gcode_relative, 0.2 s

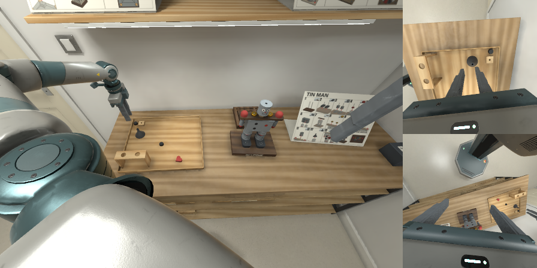R 409 -106 1360, -4 19 -98, -26 95 19, 128. L 377 732 975, 0 -1 -100, 72 70 -1, 33. Base. Head 36 51. Camera 115 48 1582, 51 37 -78, 59 -81 0

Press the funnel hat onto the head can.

T2 G91 G1 X5.9 Y-1.8 Z-41.5
